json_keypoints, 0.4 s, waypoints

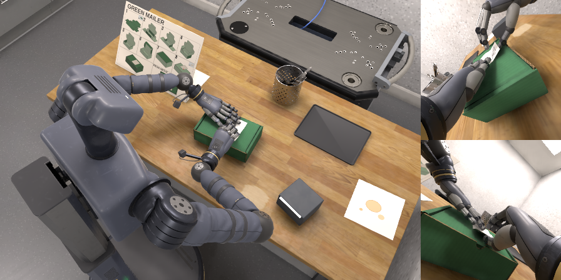R 522 43 846, 74 23 -63, 60 20 78, 18, tips 16 29 124, 21 62 126, 4 62 125, -13 63 122, -28 65 109. L 561 147 779, 11 -26 -96, -32 90 -28, 30, tips 55 -104 74, 27 -144 97, 5 -154 100, -18 -145 98, -40 -123 86. Base. Camera -83 -536 2063, 37 41 -83, 75 -66 0
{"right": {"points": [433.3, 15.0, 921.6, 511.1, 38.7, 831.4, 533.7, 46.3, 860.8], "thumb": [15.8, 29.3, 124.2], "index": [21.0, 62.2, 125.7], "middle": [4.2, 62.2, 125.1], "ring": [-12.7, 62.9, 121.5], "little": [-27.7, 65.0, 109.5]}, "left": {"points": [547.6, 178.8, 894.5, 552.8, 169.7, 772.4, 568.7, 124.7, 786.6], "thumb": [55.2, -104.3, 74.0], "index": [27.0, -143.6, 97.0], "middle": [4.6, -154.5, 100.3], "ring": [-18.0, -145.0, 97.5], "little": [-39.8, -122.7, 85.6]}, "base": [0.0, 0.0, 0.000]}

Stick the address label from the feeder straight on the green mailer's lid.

{"right": {"points": [462.0, 22.0, 945.6, 511.0, 37.2, 835.6, 539.9, 46.7, 855.8], "thumb": [15.9, 30.8, 124.2], "middle": [4.2, 62.3, 125.1], "ring": [-12.8, 62.3, 121.6], "little": [-27.8, 65.0, 109.5]}, "left": {"points": [547.8, 176.2, 883.8, 551.1, 166.8, 763.0, 562.4, 134.9, 770.8], "thumb": [55.3, -104.7, 74.2], "index": [26.8, -137.4, 102.9], "middle": [3.5, -141.5, 113.3], "ring": [-16.9, -140.0, 103.0], "little": [-39.9, -122.7, 85.5]}, "base": [-0.2, 0.0, 0.000]}
